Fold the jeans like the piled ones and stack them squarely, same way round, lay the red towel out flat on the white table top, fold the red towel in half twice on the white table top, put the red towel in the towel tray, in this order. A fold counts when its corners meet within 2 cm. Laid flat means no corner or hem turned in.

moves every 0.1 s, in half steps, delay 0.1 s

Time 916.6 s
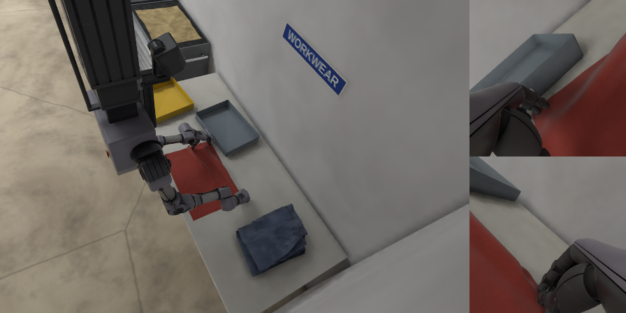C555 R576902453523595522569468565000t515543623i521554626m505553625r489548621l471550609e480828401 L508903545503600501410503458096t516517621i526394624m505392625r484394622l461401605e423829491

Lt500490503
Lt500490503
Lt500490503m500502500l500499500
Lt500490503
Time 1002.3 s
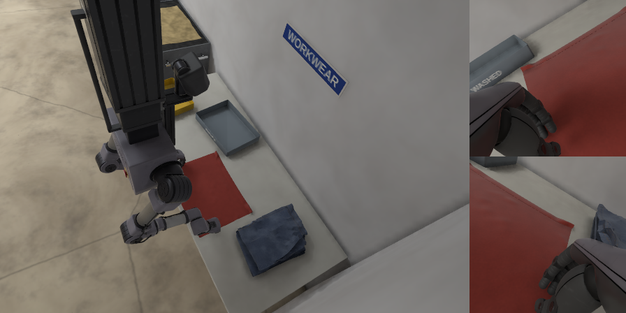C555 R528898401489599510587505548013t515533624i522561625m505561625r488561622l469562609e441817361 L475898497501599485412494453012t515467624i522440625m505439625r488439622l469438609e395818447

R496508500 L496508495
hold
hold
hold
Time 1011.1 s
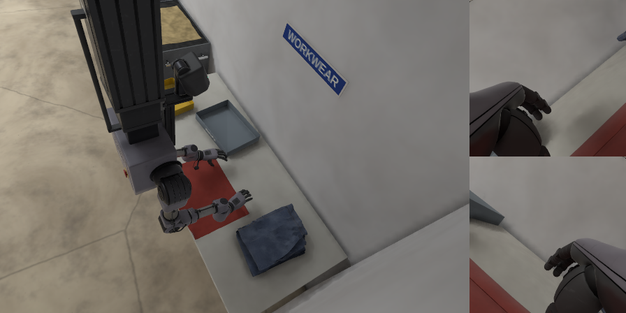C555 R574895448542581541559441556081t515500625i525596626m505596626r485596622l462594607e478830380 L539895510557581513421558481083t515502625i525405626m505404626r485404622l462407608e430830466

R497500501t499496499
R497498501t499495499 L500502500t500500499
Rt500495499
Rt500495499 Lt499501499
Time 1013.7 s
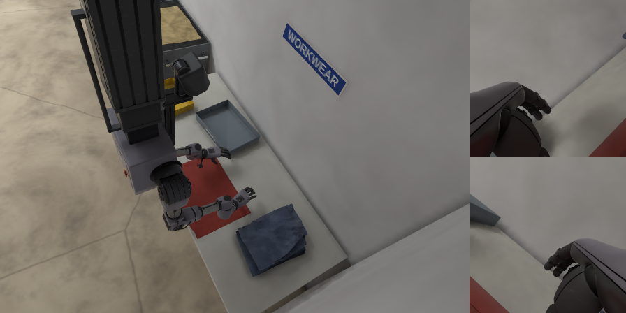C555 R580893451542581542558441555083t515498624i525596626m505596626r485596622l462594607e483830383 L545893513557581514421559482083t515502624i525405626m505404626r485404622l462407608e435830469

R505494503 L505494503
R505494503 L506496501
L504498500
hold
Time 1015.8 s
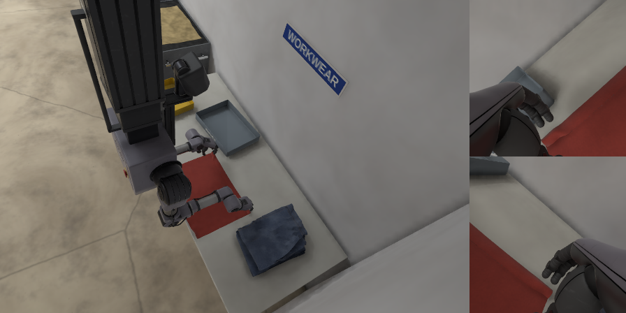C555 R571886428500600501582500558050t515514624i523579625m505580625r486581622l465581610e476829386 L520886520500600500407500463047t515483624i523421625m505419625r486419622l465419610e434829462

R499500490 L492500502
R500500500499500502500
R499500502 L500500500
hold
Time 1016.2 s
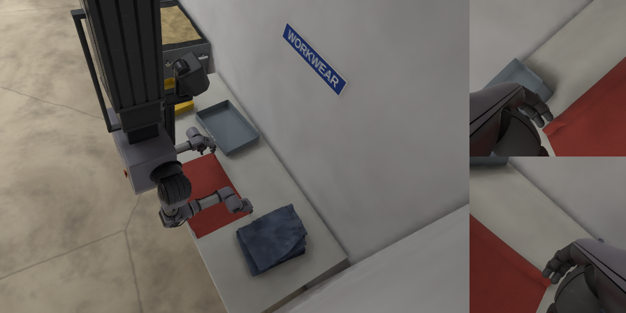C555 R571886426496600497582505557052t515513624i523580625m505580625r486581622l465581610e478829386 L518886520495600499408495462051t515486624i523420625m505420625r486419622l465419610e435829464

hold
hold
B497500500
B488500500
B475500500
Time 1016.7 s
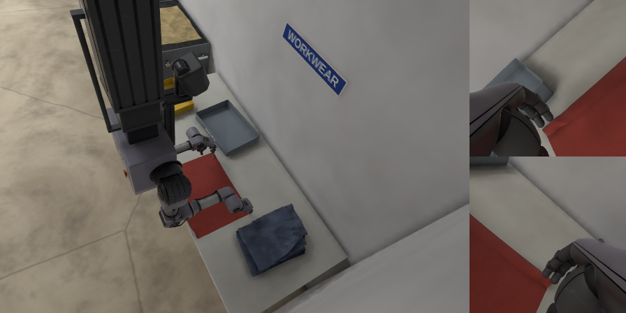C555 R571886426496600497582505557052t515513624i523580625m505580625r486581622l465581610e477829386 L518886520495600499408495462051t515486624i523420625m505420625r486419622l465419610e435829463

B462500500
B451500500
B442501500
B436501500
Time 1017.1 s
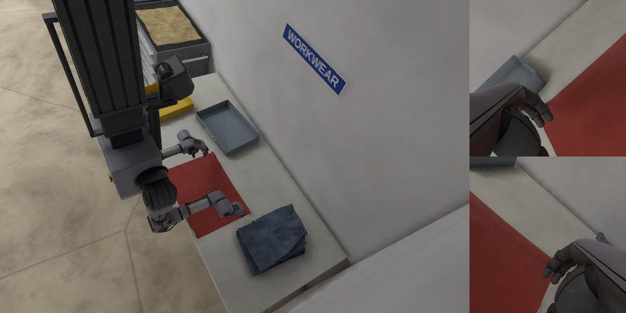C555 R556886418496600497582505557052t515513624i523580625m505580625r486581622l465581610e465829379 L503886512495600499408495462051t515486624i523420625m505420625r486419622l465419610e422829457

B434500500
B435500500
B436500500
B441501500
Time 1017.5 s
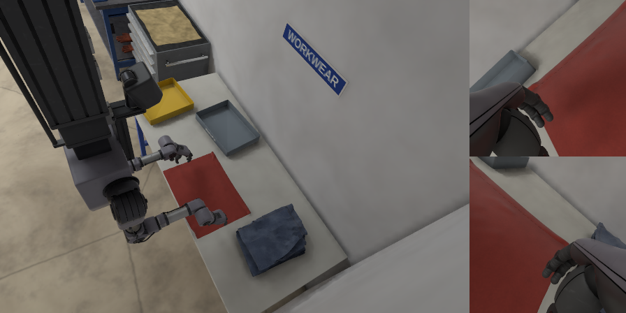C555 R531887404496600497582505557052t515513624i523580625m505580625r486581622l465581610e441829366 L479886499495600499408495462051t515486624i523420625m505420625r486419622l465419610e398829444

B447501500
B457500500
B469500500
B481500500
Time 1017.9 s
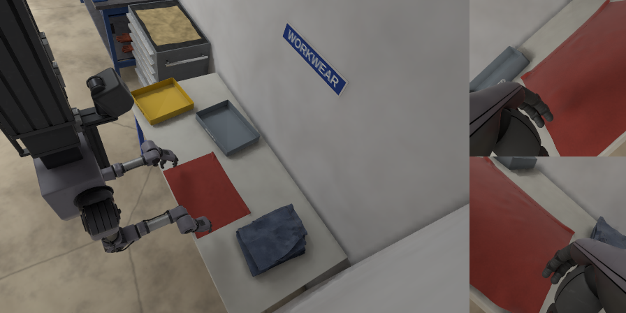C555 R512887394496600497582505557052t515513624i523580625m505580625r486581622l465581610e421829355 L460886489495600499408495462051t515486624i523420625m505420625r486419622l465419610e378829433

hold
hold
hold
hold
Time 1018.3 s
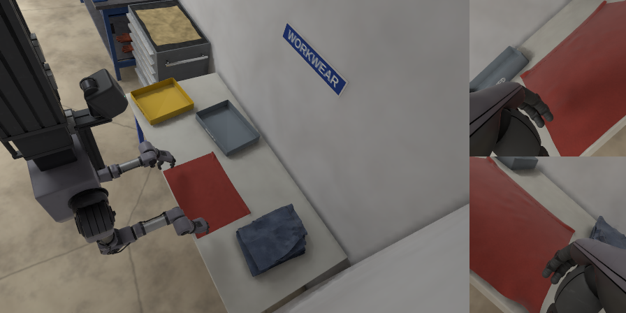C555 R511886393496600497582505557052t515513624i523580625m505580625r486581622l465581610e417829353 L458886488495600499408495462051t515486624i523420625m505420625r486419622l465419610e374829431

hold
hold
hold
R499518497 L500518500
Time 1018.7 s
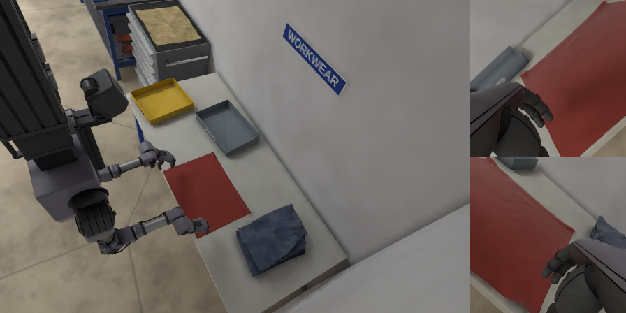C555 R510887393496600497582505557052t515513624i523580625m505580625r486581622l465581610e417829353 L458886488495600499408495462051t515486624i523420625m505420625r486419622l465419610e374829431

R499538497 L502536501
R497546496 L503544499
R497542496 L502542501
R499526497 L500528500
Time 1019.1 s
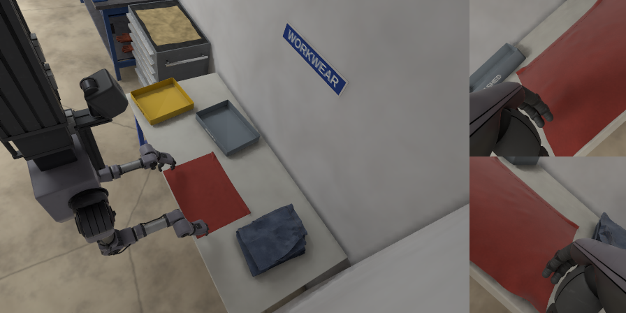C555 R510894392496600497582505557052t515513624i523580625m505580625r486581622l465581610e418830352 L458893488495600499408495462051t515486624i523420625m505420625r486419622l465419610e375830432

R498510499
hold
hold
R500512500 L500510500
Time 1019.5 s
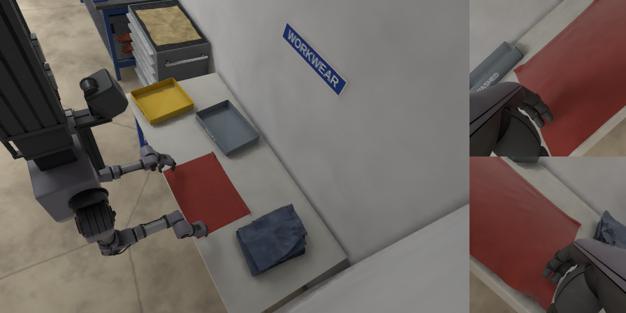C555 R510896392496600497582505557052t515513624i523580625m505580625r486581622l465581610e418830352 L458896488495600499408495462051t515486624i523420625m505420625r486419622l465419610e375830433

R500522500 L500522500
R500526500 L500526500
R501524498 L500524500
R501514498 L500514500
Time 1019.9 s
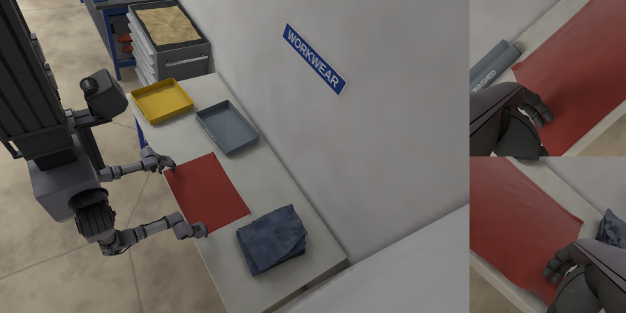C555 R510900392496600497582505557052t515513624i523580625m505580625r486581622l465581610e419830352 L458900488495600499408495462051t515486624i523420625m505420625r486419622l465419610e375830433

R500504500
hold
hold
hold
R500504500
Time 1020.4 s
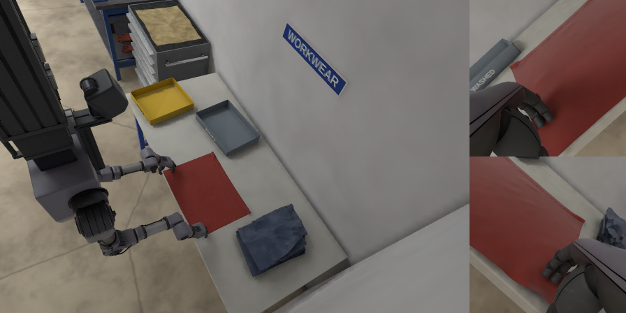C555 R510902392496600497582505557052t515513624i523580625m505580625r486581622l465581610e420830352 L458901488495600499408495462051t515486624i523420625m505420625r486419622l465419610e376830434

R498506499 L500502500
R498506499
L500504500
hold
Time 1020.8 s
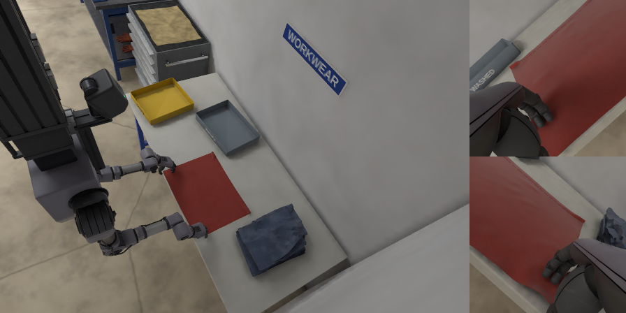C555 R510902392496600498582504557052t515513624i523580625m505580625r486581622l465581610e420830352 L458901488495600499408495462051t515486624i523420625m505420625r486419622l465419610e376830434

L500504500
L498504499
R498504499 L498504499
Ri500501500m500501500 Li500499500
Lm500499501
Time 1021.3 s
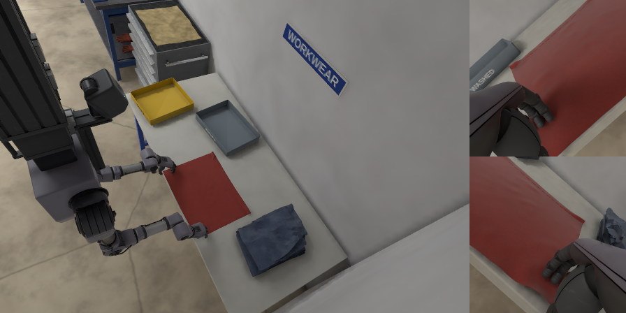C555 R510902392496600498582504557052t515513624i523580625m505580625r486581622l465581610e419830352 L458902488495600499408495462051t515486624i523421625m505420625r486419622l465419610e376830434

Rm500502501
L498504499
R497504498 Li500499500
R491504495 L493504496
R486504492 L488504493i500498501m500498501
R483504490 L484504491i500499500
R481504489 L484504491
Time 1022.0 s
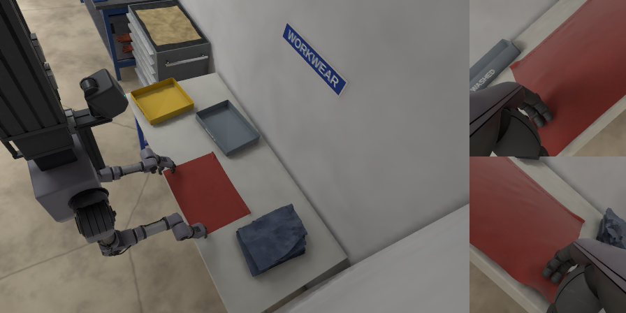C555 R509902392497600498582504557053t515513624i524581625m505582625r486581622l465581610e418830351 L457902487496600499408496462052t515486624i524419625m505419625r486419622l465419610e375830433

R481504489 L484506491496502503500i500501500
R481506489m500499500 L484504491m500501500
R483504490498498503500 L484506491
R483504490 L484506491
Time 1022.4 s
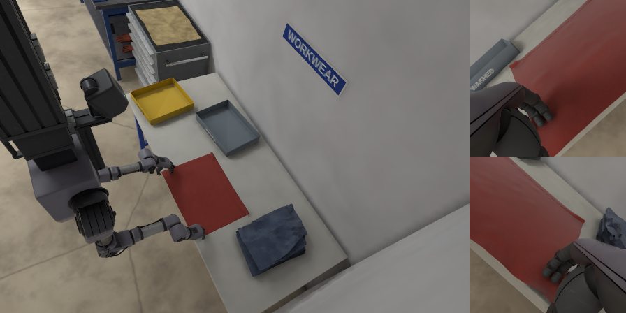C555 R506902390497600498582504557053t515513624i524581625m505582625r486581622l465581610e415830350 L455901486495600498407495463052t515486624i524419626m505418626r486419622l465419610e373830432

R488504493m500498500 Lm500501500
hold
L495504497m500502501
hold
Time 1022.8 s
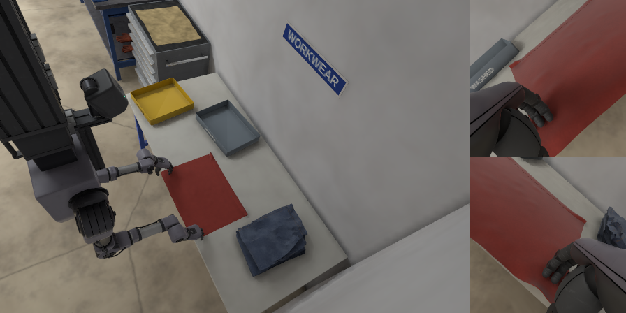C555 R504902389496600497582505557053t515513624i524581625m505581625r486581622l465581610e414829349 L454902485495600498407495463052t515486624i524419626m505419625r486419622l465419610e372830432

R495502497502502501500 L495504497500500500500i500501499
R493494496507502492500i500499500 L491494495504498493500m500501500
R492486493513502485500 L490486494509498484500
R491486492515500481500 L490486494510500478500i500499501
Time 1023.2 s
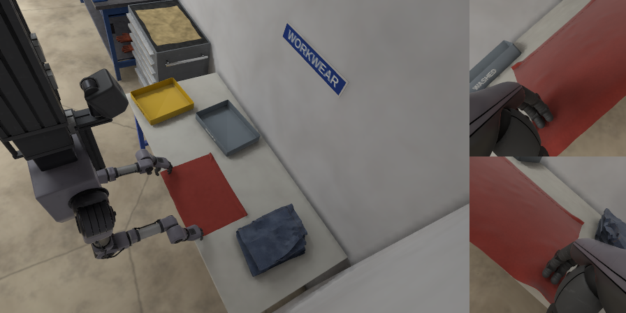C555 R504901389500600500582500557052t515513624i524580625m505580625r486581622l465581610e412829348 L453900485499600500407499462050t515486624i523421625m505421626r486419622l465419610e370830431

R495492493514500478500 L493492496508500477500i500499501m500499500
R497500496514500478500m500501500 L494498499509500475500
R497506496516500479500 L492504498511500476500
R498508495516500479500 L490508497511500476500
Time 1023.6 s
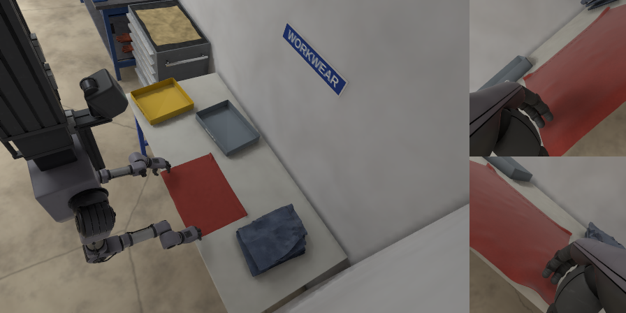C555 R503900388514598511581482556052t515513624i523580625m505580625r486581622l465581610e406828343 L452899485516598507409517463051t515486624i524419626m505420626r486419622l465419610e363829427

R498510495516500479500 L491510495509500475500
R497510496514500478500 L492510498510500474500
R498510495514500478500 L492510498511500476500
R498508495514500480500i500501500 L492508498510500478500
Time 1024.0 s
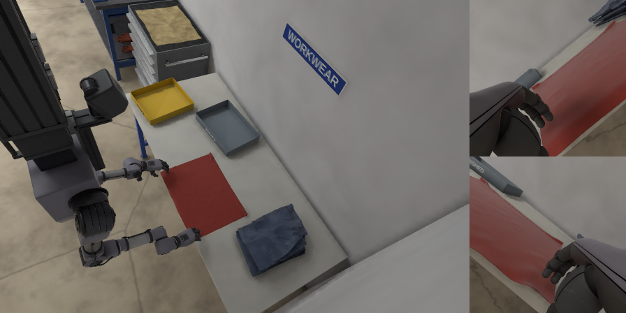C555 R503901387529593521577464553052t515513624i523580625m505581625r486581622l465581610e403828340 L451901484533593514414536465051t515486624i524420626m505420626r486419622l465419610e357828426

R498508495514500483500 L492508498507500479500
R499506497510502487500 L495506502506500485500
R501502498506500494500 L499502502504500493500
R500500500
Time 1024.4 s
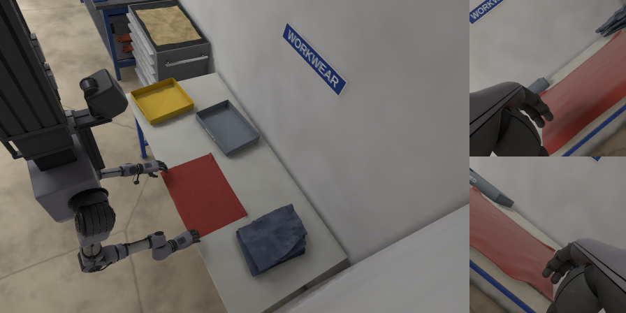C555 R503902387540587528572451549052t515513624i524580625m505581625r486581622l465581610e404828333 L450902485544587520419549467051t515486624i524420626m505420626r486419622l465419610e352828429

L501500498
R497502501500500500500
hold
R500500500
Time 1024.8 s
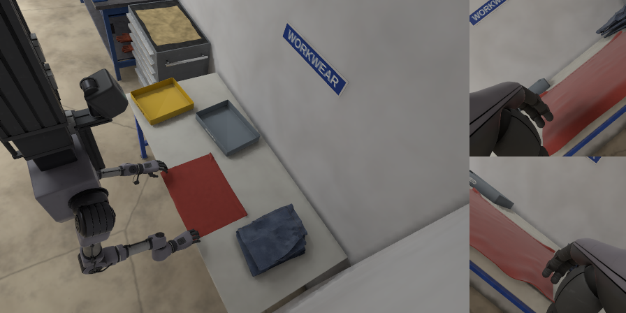C555 R503902387540587529572450549052t515513624i524581625m505581625r486581622l465581610e405827333 L450902484545587520419549467051t515486624i524420626m505420626r486419622l465419610e352828430

R502502501 L503502499
R503506502 L503506502
R507508504 L505508503
R508508502 L507508504
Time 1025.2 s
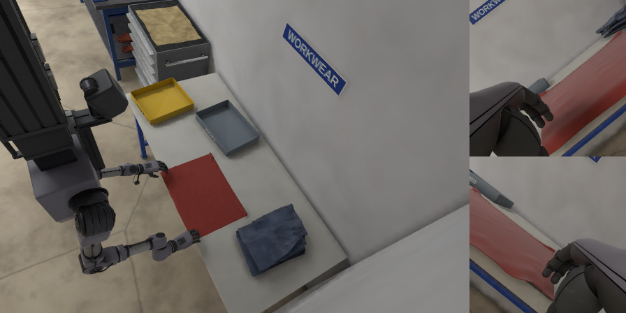C555 R504903387540587529572450549052t515513624i524581625m505581625r486581622l465581610e405828333 L450903484544587520419549467051t515486624i524420626m505420626r486419622l465419610e353828430

R510506503 L509508505
R510506503 L509506505
R509506505 L509506505
R509504505 L509504505
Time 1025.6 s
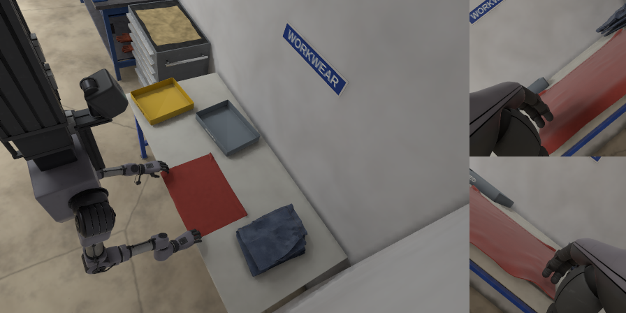C555 R506904388540587529572450549052t515513624i524581625m505581625r486581622l465581610e408828333 L452904485545587520419549467051t515486624i524420626m505420626r486419622l465419610e354828432

R510500506 L510502506
R512500507 L510500506
R510500506 L510500506
R510500506 L509500505
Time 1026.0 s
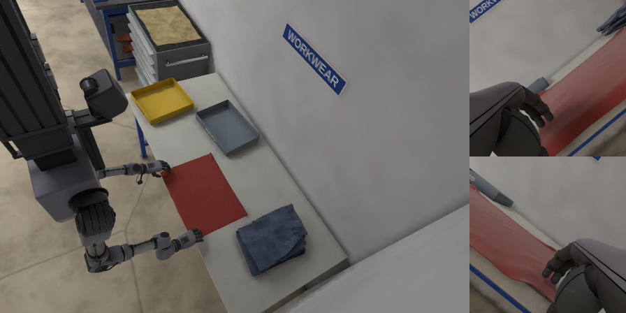C555 R508905389540587529572450549052t515513624i524581625m505581625r486581622l465581610e410829334 L454904487545587520419549467051t515486624i524420626m505420626r486419622l465419610e357829433

R510500506 L510498506
R510498506 L510498506
R505494503 L505494503
R502490501 L500492500
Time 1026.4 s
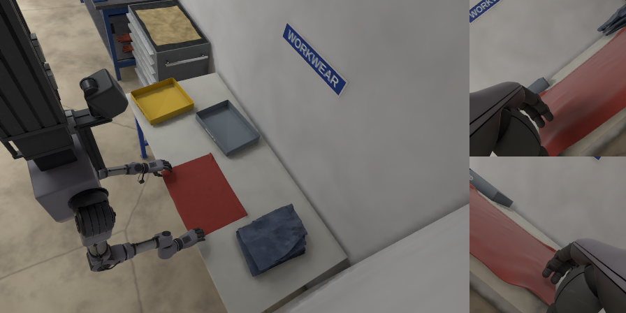C555 R510904390540587529572450549052t515513624i524581625m505581625r486581622l465581610e412829336 L456904488545587520419549467051t515486624i524420626m505420626r486419622l465419610e359829434

R498488499 L498490499
R500488500 L502490501
R500488500 L502488501
R500488500 L502488501
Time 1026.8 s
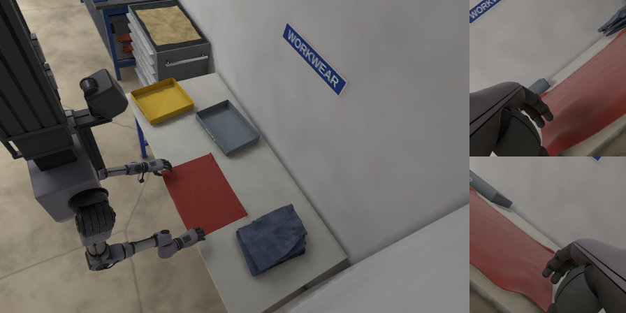C555 R510902390540587529572450549052t515513624i524581625m505581625r486581622l465581610e410829337 L456902488545587519419549467051t515486624i524420626m505420626r486419622l465419610e358829432

R500488500 L500488500
R502488501 L500490500
R502488501 L500488500
R500490500 L500490500
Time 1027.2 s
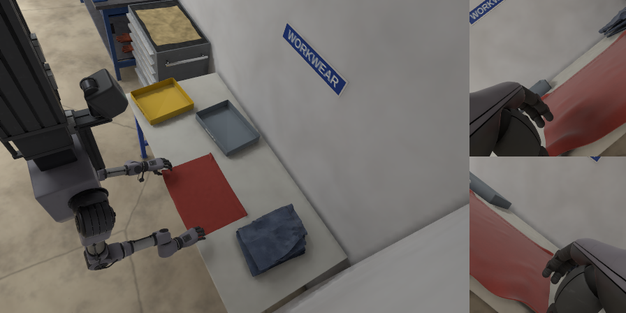C555 R510899390540587529572450549052t515513624i524581625m505581625r486581622l465581610e409829337 L456900488544587520419549467051t515486624i524420626m505420626r486419622l465419610e358829431

L500494500
R500498500
hold
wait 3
R498500499497500505500t500501500i500499500m500499500r500499500 L500502500497500505500t500499500i500501500m500501500r500501500
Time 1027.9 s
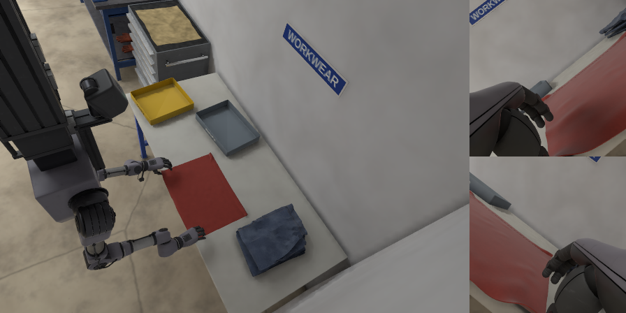C555 R510898390540587529572450549052t515513624i524581625m505581625r486581622l465581610e408829337 L456898488545587520419549467051t515486624i524420626m505420626r486419622l465419610e358829430

R497502501494500510500t500504500i500496500m500496500r500496500l501497500 L498502499494500510500t500496500i500504500m500505500r500504500l501503500
R499502502491500511500t500505500i500495500m500495500r500495500l501496500 L501502498495500513500t500495500i500505500m500506500r500505500l501504500
R500502500491500511500t500505500i500495500m500495500r500495500l501496500 L501502498495500513500t500495500i500505500m500506500r500505500l501504500
R498504499491500511500t500504500i500495500m500495500r500495500l501496500 L499502497495500513500t500496500i499506500m500506500r500505500l501504500
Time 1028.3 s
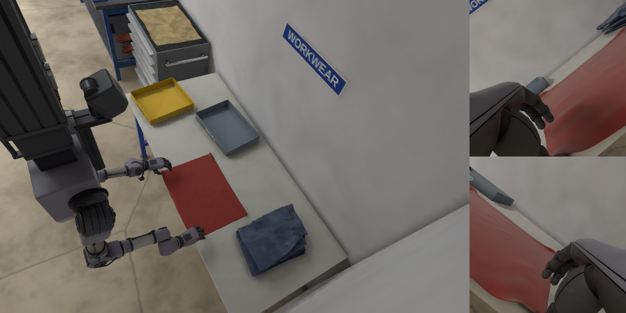C555 R510899390535590526574456551046t515516624i523577625m505577625r487577622l465578610e408829339 L456899488539590517416543466045t515483624i523423626m505424626r486422622l465421610e359829429

R498504499491500511500t500504500i500495500m500495500r500494500l501496500 L497502498495500513500t500496500i499506500m500506500r501506500l501504500
R497504501491500511500t500504500i500495500m500495500r501494500l501496500 L498502499495500513500t500496500i499506500m500506500r501506500l501504500
R498502499491500511500t500504500i500495500m500495500r501494500l501496500 L498502499495500513500t500496500i499507500m500506500r501506500l501504500
R498502499491500511500t500504500i500495500m500495500r501494500l501496500 L498502499495500513500t500496500i499507500m500506500r501506500l501504500
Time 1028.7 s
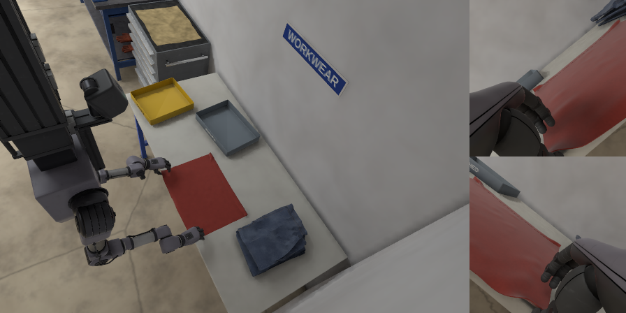C555 R509900389527594520578466553035t515521624i523571625m505571625r487570622l466573610e408829341 L455900487530594513413533465032t515478624i523430626m505431626r487429622l466426610e361829429

R498502499491500511500t500504500i500495500m500495500r501494500l501495500 L498502499495500513500t500496500i499507500m500506500r501506500l501504500
Rt500504500i500495500m500495500r501494500l501495500 Lt500495500i499507500m500506500r501506500l501505500
Rt500504500i500495500m500495500r501494500l501495500 Lt500495500i499507500m500506500r501506500l501505500
Rt500505500i500495500m500495500r501494499l501494500 Lt500495500i499507500m500506500r501506499l501505500
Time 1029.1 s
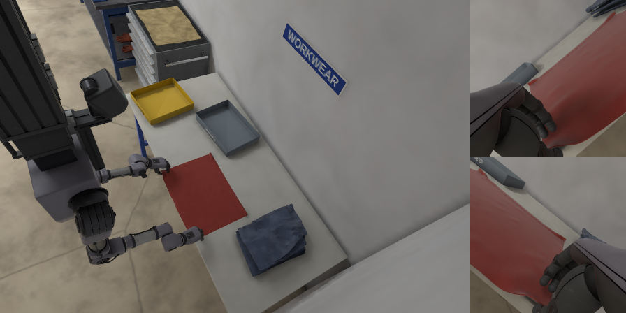C555 R508900389521597515580474555024t515526624i522565625m505565625r488563622l468567610e409829343 L455900487522597510410525464019t515474625i522439626m505439626r488437622l467432610e363829429

Rt500505500i500495500m500495500r501494499l501494500 Lt500495500i499507499m500506499r501506499l501506500
Rt500505500i500495500m500495500r501494500l501494500 Lt500495500i499508499m500506499r501506500l501506500
Rt500505500i499495500m500495500l501494500 Lt500495500i499507499m500506500l501506500
Rt500505500i499495500m500495500r500495500l501494500 Lt500495500i500506499m500505500r500505500l501506500
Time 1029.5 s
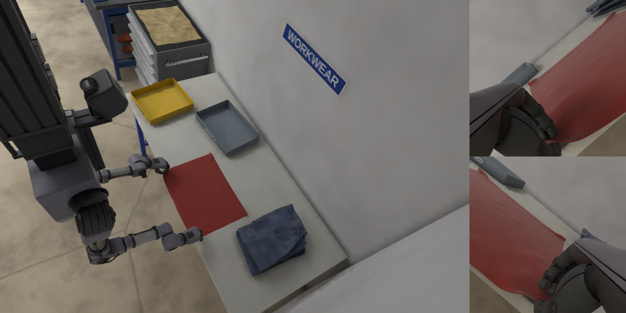C555 R508900389521597515580474555011t515532624i521558626m505558625r489554622l469559610e409829343 L455900487522597510410525464003t515467625i521449626m505448625r489445622l469440610e363829429

Rt500505500i499494500m500495500r501494500l501494500 Lt500494500m500505500r501506500l501506500
Rt500505500i499494500m500495500r500494500l501494500 Lt500494500r501506500l501506500
Rt500505500i499494499m500495500l501494499 Lt500493499l501507499
Rt500505500i500494499m500494500 Lt500492499
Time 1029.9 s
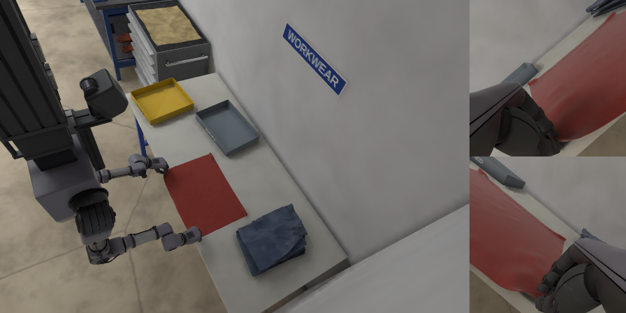C555 R508900389521597515580474555000t515537625i521552626m505552626r489549622l471553610e409829343 L455900487523597510410525464000t515464625i521451625m505452626r489451622l471446610e363829429

Rt500507499 Lt501489496i500505498m500504498
Rt500506499i500497499m500498499l500499500 Lt502481493i499509497m500506497
Rt501512496i499494498m500496497 Lt503474489i499513494m500509495
Rt502520493i499490496m500494496
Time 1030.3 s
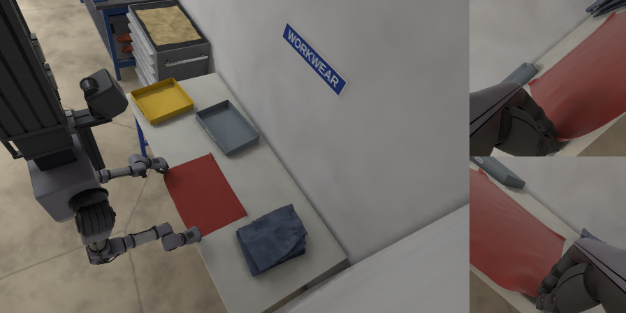C555 R508900389521597515580474555000t515537626i521550626m505550627r489547622l472549609e409829343 L455900487523597510410525464000t515461625i521451625m505451626r489453622l472451609e363829429

Rt503527489i499486494m500492495 Lt503476490m500508496
Rm500492496
Rt504524490
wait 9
R506488501503504506500 L503488502493496501500
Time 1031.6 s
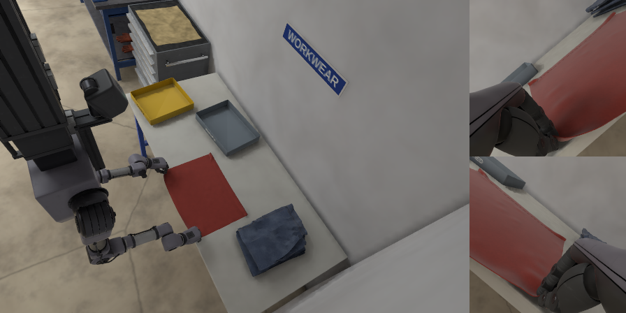C555 R508900389521597515580474555000t513541625i521548625m505550626r489547622l472548609e409829343 L455900487523597510410525464000t515460625i521451625m505452626r489453622l472451609e363829429

R511476504506506510500 L509476505488494500500
R517468507508506511500 L513468510487494499500
R515468506509506512500 L513468510485492498500
R515468506508508511500 L511468509487492499500
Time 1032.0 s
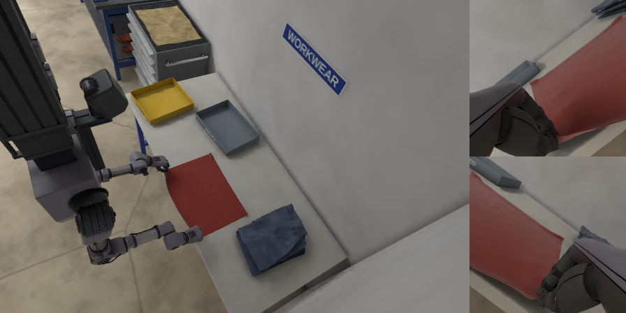C555 R510896390516597518583477551000t513541625i521548625m505550626r489547622l472548609e411829342 L456896488522597504411522459000t515460625i521451625m505452626r489453622l472451609e363829430

R517466507508506511500 L515466511487494499500
R527462513506504510500 L525460516490498501500
R538454519502500508500 L538452522492500502500
R545450523502500508500 L545450523492500502500
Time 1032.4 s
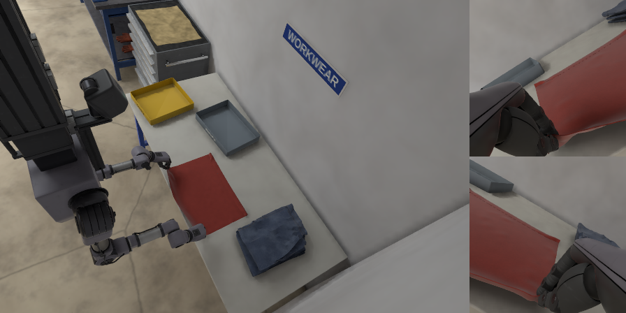C555 R514889392509597523587481546000t513541624i521548625m505550626r489547622l472548609e414830342 L460889490522597496413518454000t515460625i521451625m505452626r489453622l472451609e365830433

R545450523502498508500 L544450525492500502500
R540452523502498508500 L541452525492502502500
R543452522501500507500 L541450525492502502500
R544450525502500508500 L543448526492500502500
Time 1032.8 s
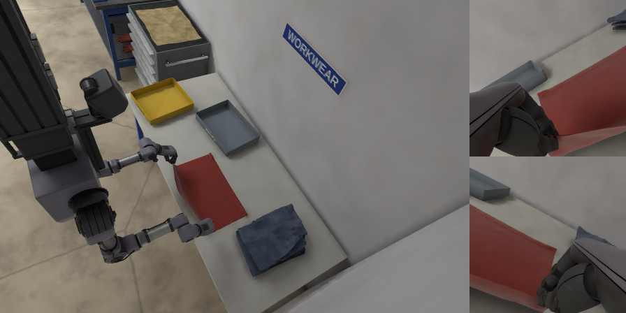C555 R522879396503597524587485547000t513541624i520548625m505550626r489547622l472548609e424830345 L468879494520597491413514453000t515460625i521451625m505452626r489453622l472451609e373830439

R543452522501498510500 L542452524492500502500
R541452521501498510500 L543452522492500502500
R539454520501500507500 L538454522494502503500
R526470515 L523470515
